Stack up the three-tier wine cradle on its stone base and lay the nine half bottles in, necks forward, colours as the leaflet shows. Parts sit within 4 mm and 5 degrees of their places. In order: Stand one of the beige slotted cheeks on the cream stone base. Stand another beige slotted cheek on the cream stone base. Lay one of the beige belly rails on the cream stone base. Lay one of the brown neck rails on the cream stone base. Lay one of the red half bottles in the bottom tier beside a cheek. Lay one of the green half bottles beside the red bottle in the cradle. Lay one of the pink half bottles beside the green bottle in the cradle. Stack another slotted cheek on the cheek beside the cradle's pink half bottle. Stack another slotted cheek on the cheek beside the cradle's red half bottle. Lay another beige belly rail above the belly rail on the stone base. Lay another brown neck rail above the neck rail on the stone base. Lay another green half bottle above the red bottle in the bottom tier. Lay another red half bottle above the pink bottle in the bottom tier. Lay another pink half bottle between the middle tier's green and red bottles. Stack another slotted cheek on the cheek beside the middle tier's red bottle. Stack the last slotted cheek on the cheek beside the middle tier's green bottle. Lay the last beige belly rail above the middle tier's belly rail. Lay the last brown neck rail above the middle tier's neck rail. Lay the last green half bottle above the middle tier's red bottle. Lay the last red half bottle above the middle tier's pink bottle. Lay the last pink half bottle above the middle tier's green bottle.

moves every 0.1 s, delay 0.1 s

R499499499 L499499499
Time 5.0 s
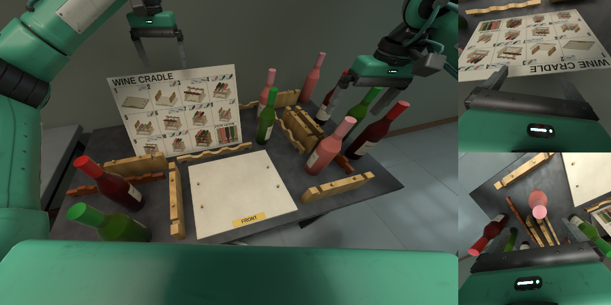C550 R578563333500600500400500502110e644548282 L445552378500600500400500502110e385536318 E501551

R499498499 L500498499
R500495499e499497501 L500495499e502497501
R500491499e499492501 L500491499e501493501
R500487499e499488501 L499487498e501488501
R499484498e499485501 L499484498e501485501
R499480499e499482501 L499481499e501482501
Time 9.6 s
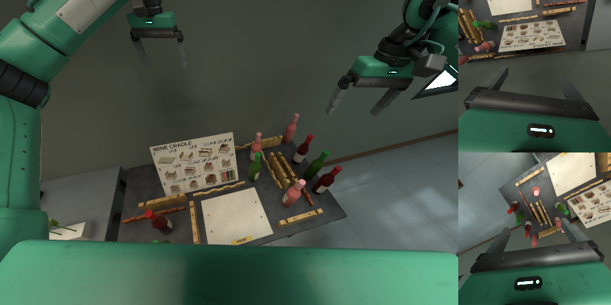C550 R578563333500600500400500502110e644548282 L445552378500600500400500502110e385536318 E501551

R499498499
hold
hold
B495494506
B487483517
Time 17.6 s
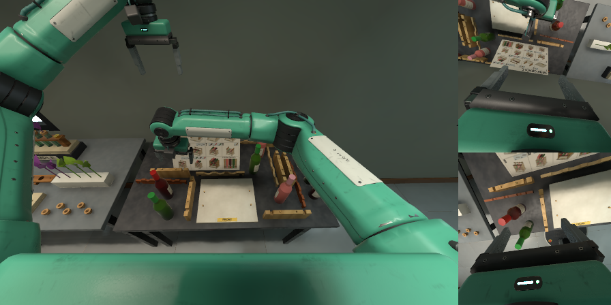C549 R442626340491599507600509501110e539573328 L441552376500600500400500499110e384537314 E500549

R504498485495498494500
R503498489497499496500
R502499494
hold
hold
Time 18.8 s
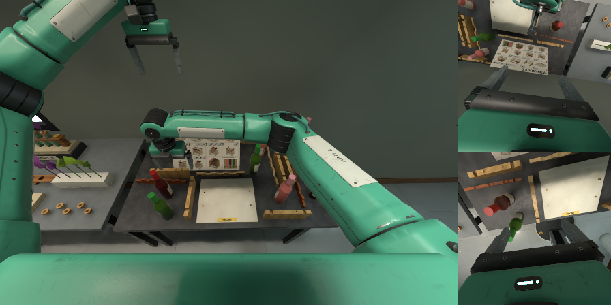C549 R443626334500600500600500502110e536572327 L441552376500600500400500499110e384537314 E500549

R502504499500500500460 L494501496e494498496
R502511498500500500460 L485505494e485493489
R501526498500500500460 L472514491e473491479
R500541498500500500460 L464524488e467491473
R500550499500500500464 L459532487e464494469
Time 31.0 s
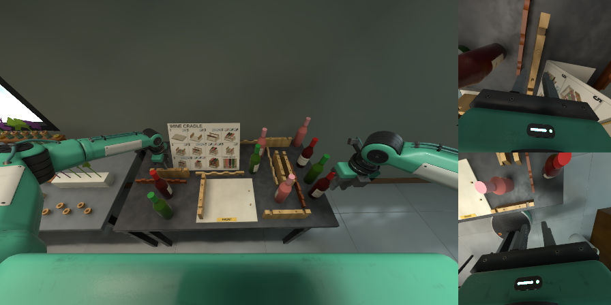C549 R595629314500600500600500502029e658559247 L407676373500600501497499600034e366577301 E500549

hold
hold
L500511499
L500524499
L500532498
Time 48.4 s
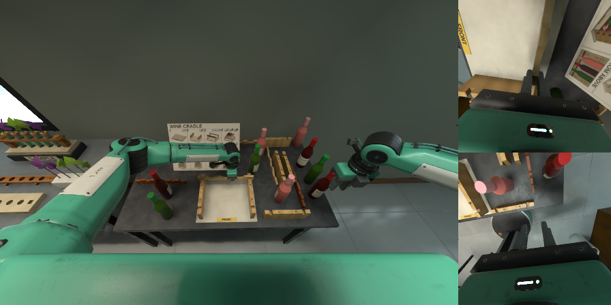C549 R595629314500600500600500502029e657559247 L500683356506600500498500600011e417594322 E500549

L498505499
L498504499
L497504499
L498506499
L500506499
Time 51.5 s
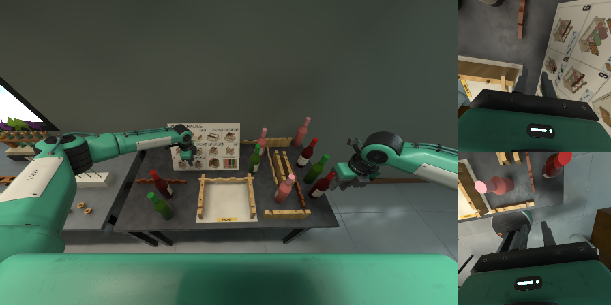C549 R595629314500600500600500502029e658559247 L438673375502600500500500600028e378582310 E500549

L445508493500500501500
L446509488
L446510484501500501500
L446511481
L448511479500500501500e476497476
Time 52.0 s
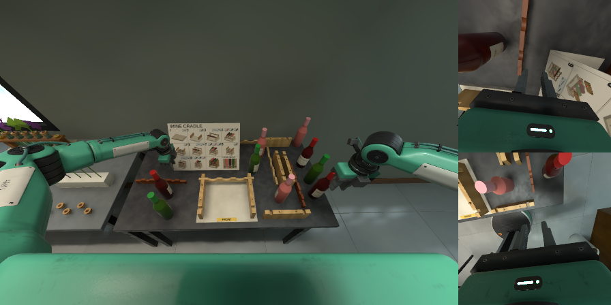C549 R595629314500600500600500502029e658559247 L410678370500600500500500600028e364581298 E500549

L450512479e479498477
L451511481e481498478
L459511484e486500482
L473510490
L486508494
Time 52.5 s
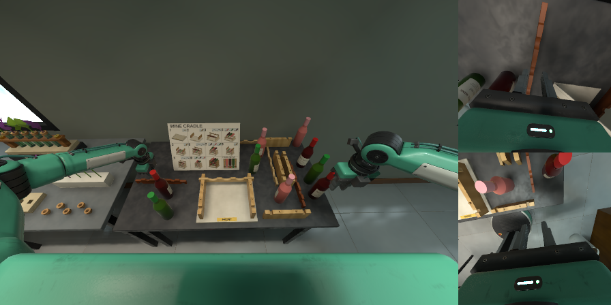C549 R595629314500600500600500502029e658559247 L386685361500600500500500600028e355581288 E500549

L495504498
L499500499
hold
hold
hold
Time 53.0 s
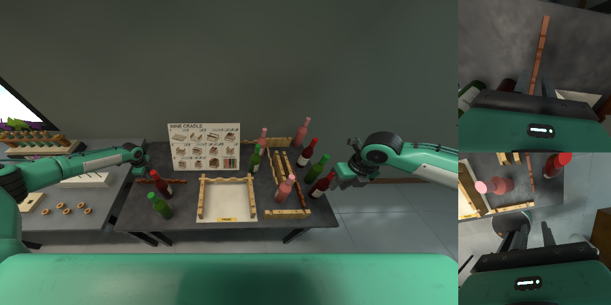C549 R595629314500600500600500502029e658559247 L384687360500600500500500600028e355581287 E500549

hold
L501499500
hold
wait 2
L500513500
L500526502
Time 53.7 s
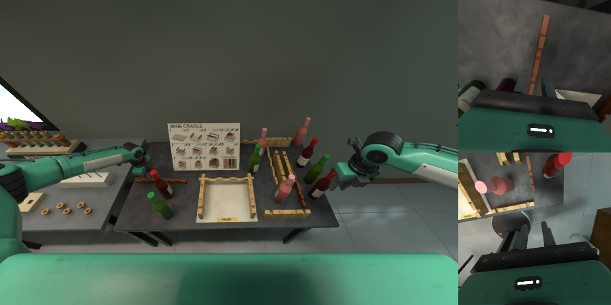C549 R595629314500600500600500502029e658559247 L384687361500600500500500600028e356582288 E500549

L501534501
L501531501
L501526499
L501518499
L500510499
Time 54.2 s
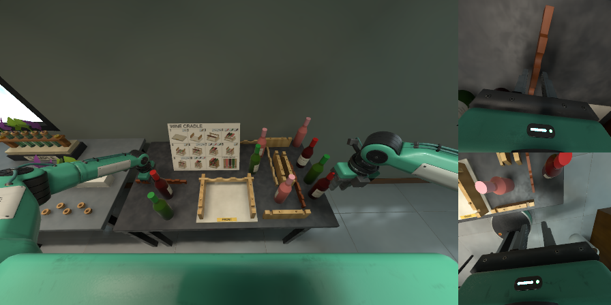C549 R595629314500600500600500502029e658559247 L385702361500600500500500600028e362591291 E500549

L500504499
hold
hold
L500499499500501500472
hold
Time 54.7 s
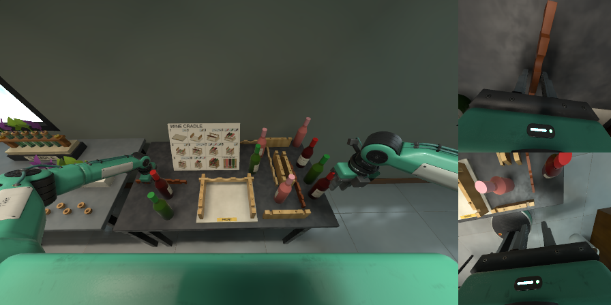C549 R595629314500600500600500502029e658559247 L385704361500600500501500600024e363592291 E500549

hold
hold
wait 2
L500488499e497491501
L500475499e491483498
L503459501e487477496
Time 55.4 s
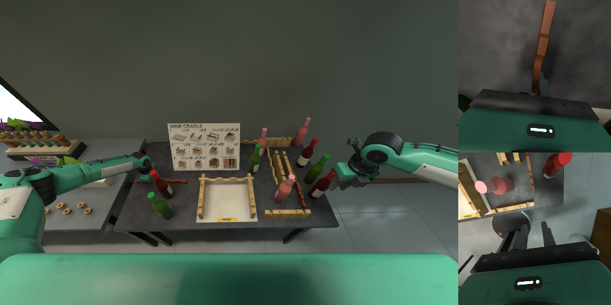C549 R595629314500600500600500502029e658559247 L385702361500600500501500600011e361588291 E500549

L508451501e487476495
L518449504e492476500
L527453506
L538462508
L545471510500499499500
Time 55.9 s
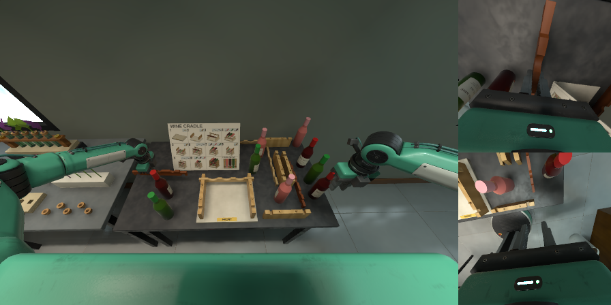C549 R595629314500600500600500502029e658559247 L393678364500600500501500600011e357578291 E500549

L550482512
L552489512e525501527
L554494506500500500500
L555495500
L555496490
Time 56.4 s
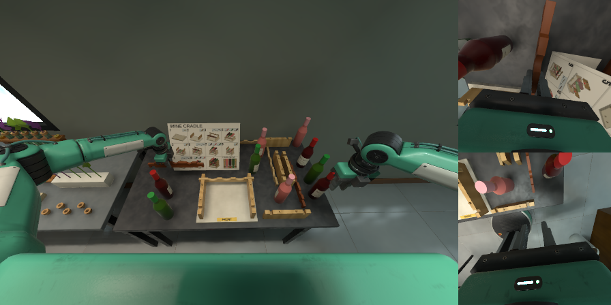C549 R595629314500600500600500502029e658559247 L420671369500600500500500600011e368578303 E500549

L554497483500499500500e521505516
L550497475e518501514
L546496470
L543496465500500499500
L540496462
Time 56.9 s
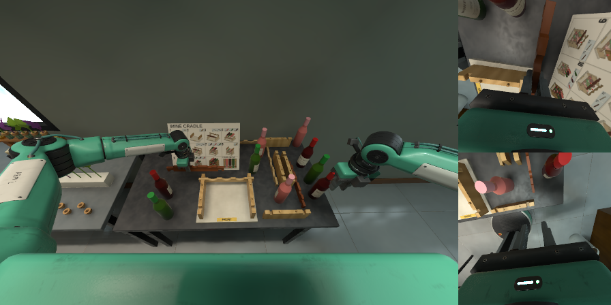C549 R595629314500600500600500502029e657559247 L446669358499600500499500600011e376580309 E500549

L538496459
L536496457
L536497455499499500500
L536498455e518508509
L535500456e521509510
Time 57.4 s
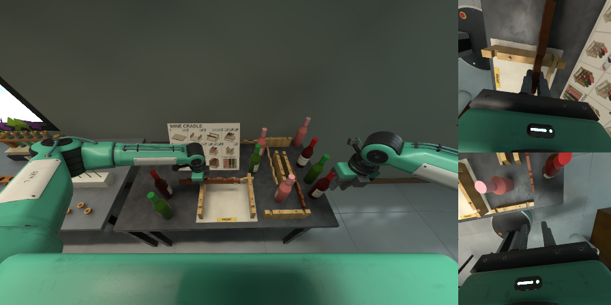C549 R595629314500600500600500502029e658559247 L466668337500600500498500600011e383584312 E500549

L534503458500500499500e523512509
L531509460
L527514465
L517518476
L508517488500500500500
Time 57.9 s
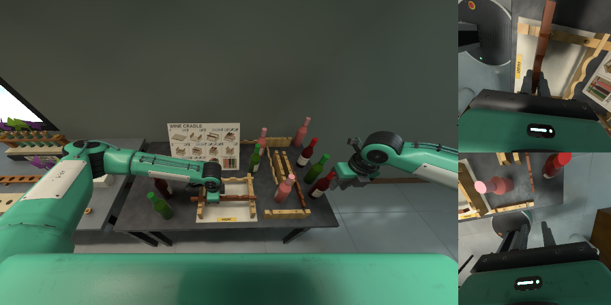C549 R595629314500600500600500502029e657559247 L482672318500600500498500600011e394592315 E500549

L501512495
hold
hold
hold
L499505499
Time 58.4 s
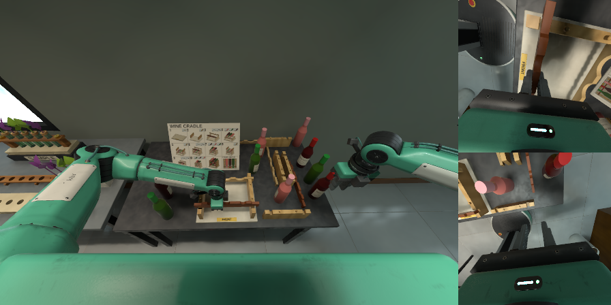C549 R595629314500600500600500502029e657559247 L484677316500600500498500600011e395594315 E500549

L498511498
L497513498
L498511499
L499509500
L500507499
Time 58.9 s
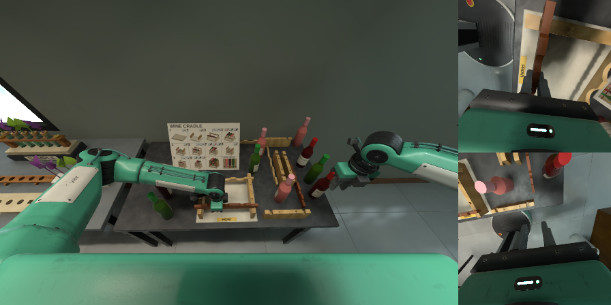C549 R595629314500600500600500502029e657559247 L483683316500600500498500600011e395597314 E500549

L499505499
L498503499
L498503499
L499505499
L499506499
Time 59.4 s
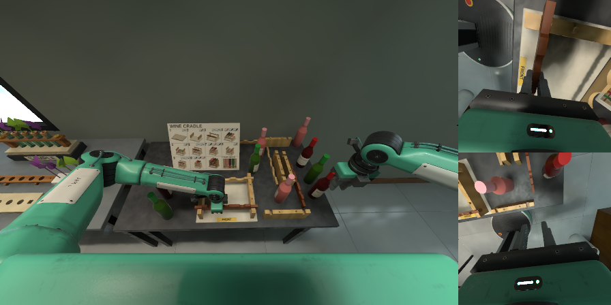C549 R595629314500600500600500502029e657559247 L483685316500600500498500600011e395598313 E500549

L499505499
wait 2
L499500499
hold
L499500499500500500514
L499500499500500500512
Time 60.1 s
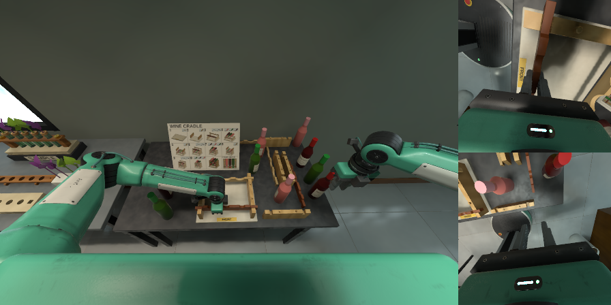C549 R595629314500600500600500502029e657559247 L483687316500600500498500600011e396599313 E500549

hold
hold
L499498499
L499489498
L498477499e496486505
L491464502e488477505
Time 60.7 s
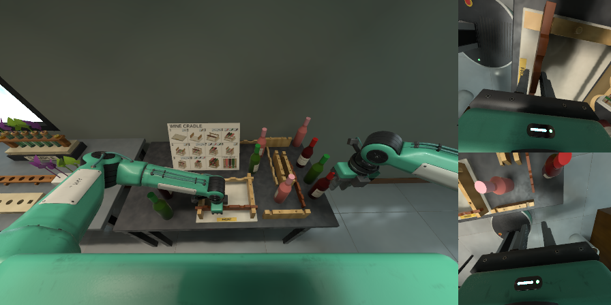C549 R595629314500600500600500502029e657559247 L483684315500600500498500600023e395597314 E500549

L482456505500500500526e479472502
L471456508e469470496
L463461509e463469491
L455468512
L451473513
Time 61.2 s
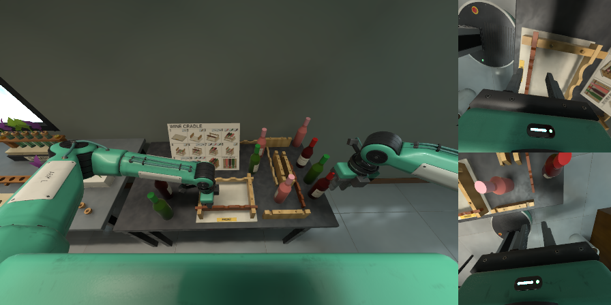C549 R595629314500600500600500502029e657559247 L470664319500600500498500600049e378582310 E500549

L450476513
L450476513
L450475515
L450475516
L452476517e470477471
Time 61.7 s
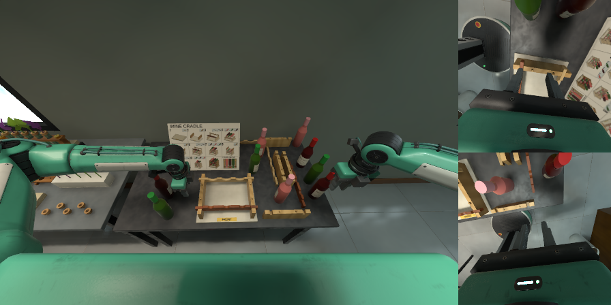C549 R595629314500600500600500502029e658559247 L445651327500600500498500600049e358570295 E500549

L452477518
L453478519500499500500
L454478520
L455478521
L458481519
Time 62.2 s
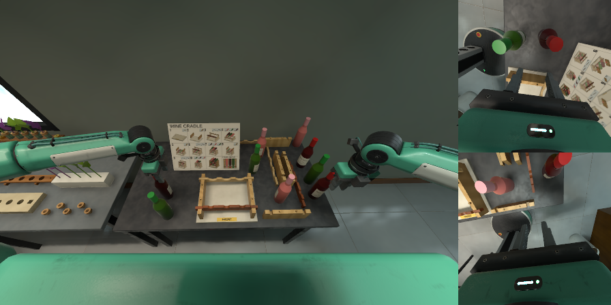C549 R595629315500600500600500502029e658559247 L420639337501600500497500600049e347562281 E500549

L468489514
L481497508
L491501502
hold
hold
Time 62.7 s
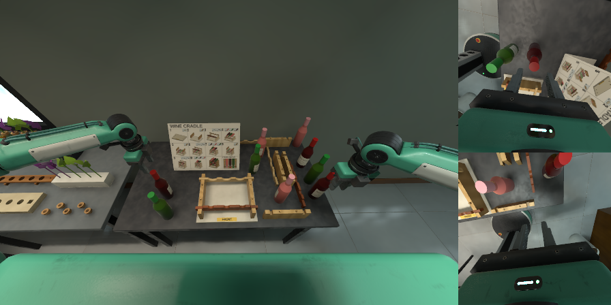C549 R595629315500600500600500502029e658559247 L408636342501600500497500600049e345561277 E500549

hold
hold
L501512499e502501504
L501525499e504505507
L501532499
L500531499
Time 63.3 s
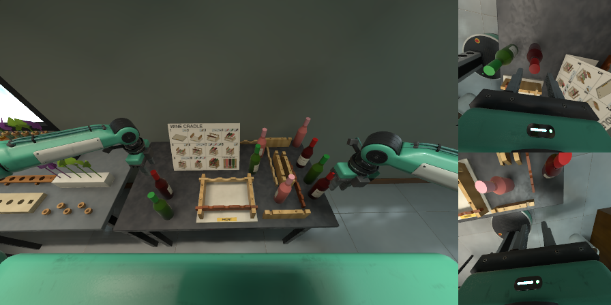C549 R595629315500600500600500502029e658559247 L409643342500600500497500600049e346563279 E500549

L500525499
L499518499
L500510499
L500504499
hold
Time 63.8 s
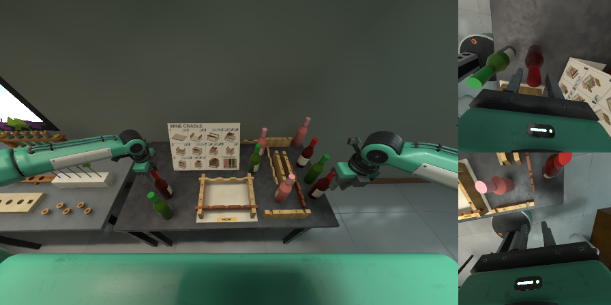C549 R595629314500600500600500502029e658559247 L409653342500600500497500600049e347566280 E500549

hold
L500499499501501500460
L500499499501501500460
L500499498500500500461
hold
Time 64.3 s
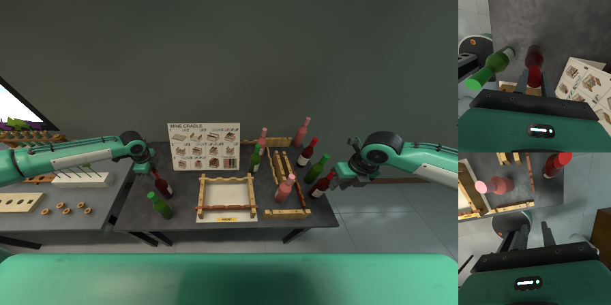C549 R595629314500600500600500502029e658559247 L409653342500600500498500600027e347566280 E500549

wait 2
L500488499
L501476498501500500500
L506461500506500500500
L512455499512500500500e494486490
L521462497516500500500e495489492
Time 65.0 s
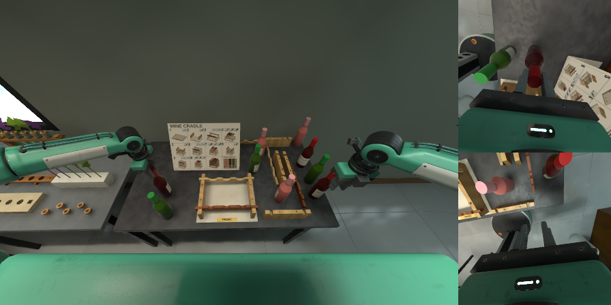C549 R595629314500600500600500502029e658558247 L411643342500600505497495600027e345562276 E500549

L527477495518500500500e499495498
L531491495518500500500
L532499496518500500500
L532506495518500500500
L532509494518501500500
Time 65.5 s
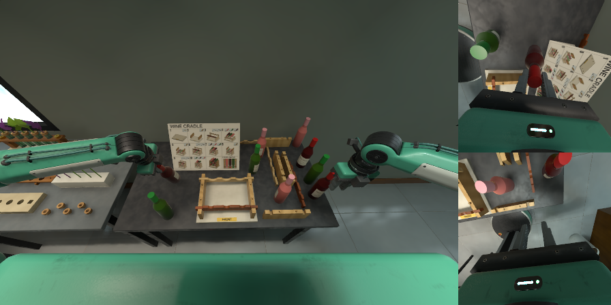C549 R595629314500600500600500502029e658559247 L425637341498592538497462592027e346565278 E500549

L532511494518501500500
L531512494519501500500
L530512493519500500500
L529512491519500500500e522533519
L528513489519500500500e524535518
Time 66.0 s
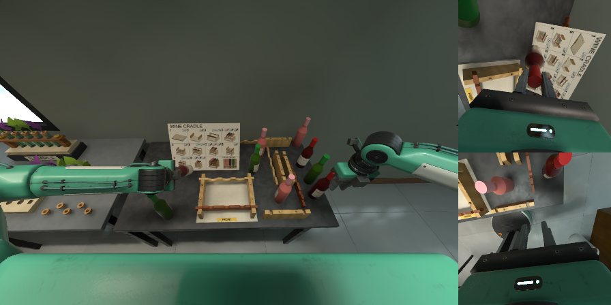C549 R595629314500600500600500502029e658559247 L441643339498574567498433574027e355580288 E500549

L527513489520501500500e526538514
L526512488520501500500e527539511
L525511486520500500500e529540509
L524511484520500500500e531540507
L524511482521500501500e533540505
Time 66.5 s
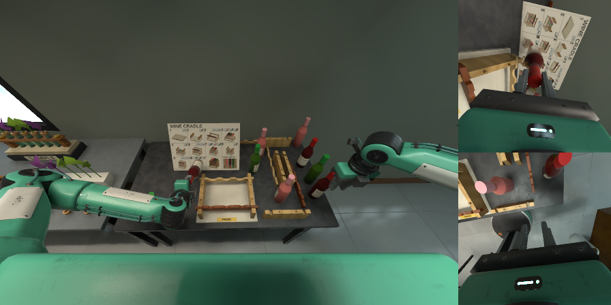C549 R595629314500600500600500502029e658559247 L454651333497548588498412548027e369600293 E500549

L524510480521500501500e532542498
L523509479520501500500e527544486
L521510477521501500500e522547475
L519511475521500500500e521546468
L520515472519500500500e521546461
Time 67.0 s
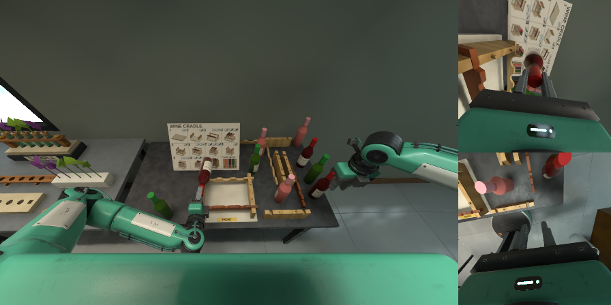C549 R595629314500600500600500502029e657559247 L466658323497515599500401515027e383623285 E500549

L520520472517500500500e520543457
L515522479511500500500e515533462
L508519488e508520472
L502510495e503509485
Le502503495
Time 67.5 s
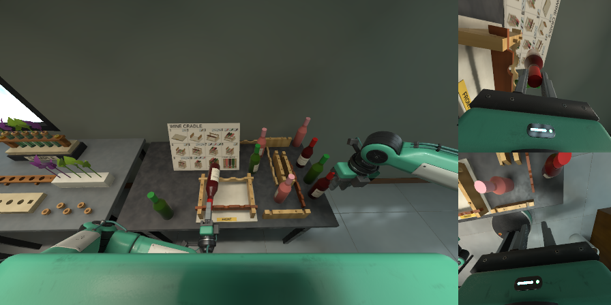C549 R595629315500600500600500502029e657559248 L474669313497499600500400499027e389638269 E500549

L499497500504500500500
hold
hold
L499497498504497499500e505505495
L497499498505494499500
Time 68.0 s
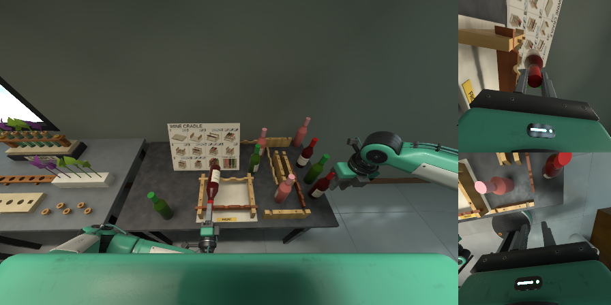C549 R595629315500600500600500502029e657559247 L474669313497499600500400499027e389638268 E500549

L497502497505494500500e509511487
L498506499504497500500e505509486
L499510499e504508483
L499512499e504508483
L499511498e505506487
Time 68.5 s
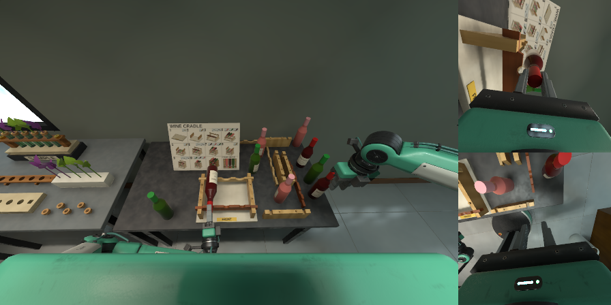C549 R595629315500600500600500502029e657559247 L473673313490498599500400498027e392643259 E500549

L499509498502499500500
L499505499501500500500
L499502499501500500500
hold
L499499499
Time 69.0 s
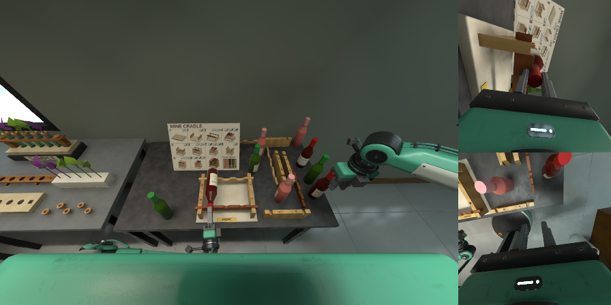C549 R595629315500600500600500502029e657559248 L473677313490499599500400499026e393644258 E500549

hold
hold
R492497505500500500520 L499500499501500500514
R485496514500502500500 L499499499501500500511
R475499526500508500500e492501541
R469504534500514500500
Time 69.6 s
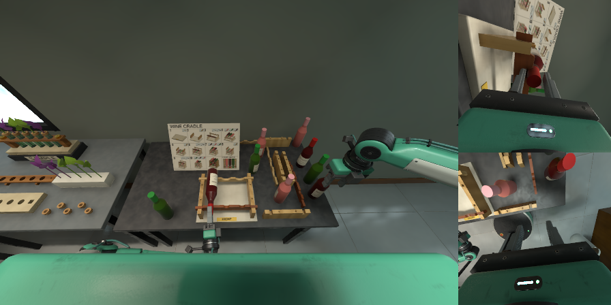C549 R589629321500600500600500498049e655559257 L473677313490498599500400498037e393644258 E500549

R465507538501517500500
R465509537501519500500 L499500497
R466508535500520500500 L500500487
R466506535500520500500 L502500476
R465504536501520500500 L503500467
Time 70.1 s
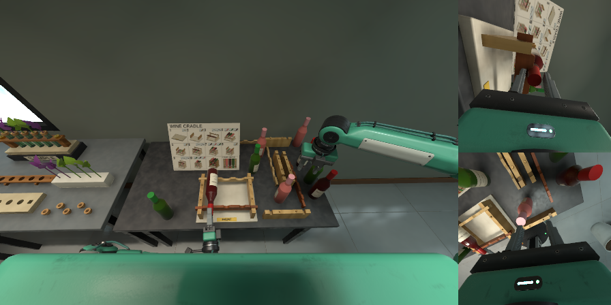C549 R572633340500600499593500464049e644563283 L474677308490498599500400498037e393645255 E500549

R465503537501520500500e469504544 L503497465e501507473
R465502538501520500500 L502485475e497503477
R465501538501520500500 L500471488e492498491
R465500538500520500500 L496456497500500499500e486495493
R466500538500520500500 L493448500498500499500e482494489
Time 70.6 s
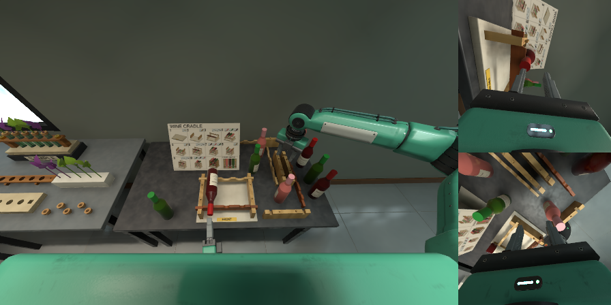C549 R554635360500600499574500433049e627565304 L475667298490499599500400499037e390645247 E500549

R466498536501520500500 L488448505494500499500
R466497535501520500500 L485451510489500499500
R466497536501517500500 L481461516485500499500
R467497536501514500500 L478470521483500498500
R474501528501509500500 L475479526482500498500e478481517
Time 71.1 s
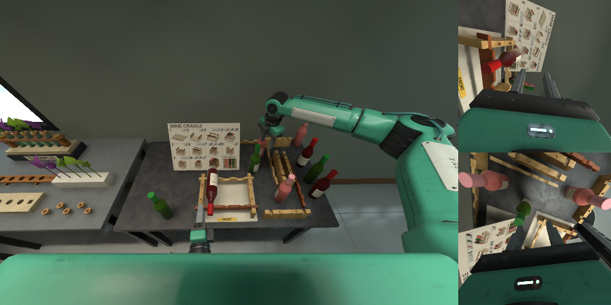C549 R537634379500600500549500413049e607567319 L467645305490521597497402520037e380639246 E500549

R484504517 L473484529481500498500e477478521
R495504506500501500500 L473489529481500498500e476476521
L473493529481500498500e476474520
R501499499501500500500 L472498529481500498500e475471519
L470500529481500498500
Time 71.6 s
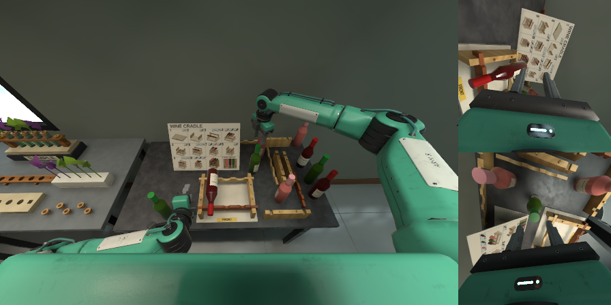C549 R533636384500600500546500411049e601568322 L452640320491552585494415552037e367626256 E500549

R500499499 L468500527481500498500
L466498524480500499500
L466495520480500498500
L465492516481500498500
L463489510481500498500
